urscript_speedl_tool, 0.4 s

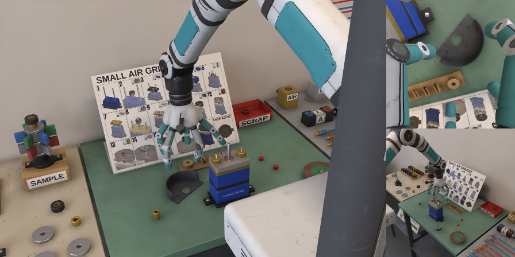R -51 660 944, 4 99 -10, -58 11 81, 104, tips 0 -45 146, 74 -24 147, 40 55 147, -40 55 147, -100 -32 139. Base. Camera 775, -3 53 85, 100 5 0

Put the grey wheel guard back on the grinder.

speedl(in_tool([0.068, 0.026, 0.106, -0.20, -0.09, -0.54]), a=5)
rq_move(87)
set_thumb([0.000, 0.000, 0.000])
set_index([0.000, 0.000, 0.000])
set_middle([0.000, 0.000, 0.000])
set_ring([0.000, 0.000, 0.000])
set_little([0.027, 0.009, 0.013])
set_base([0.000, 0.000, 0.000])
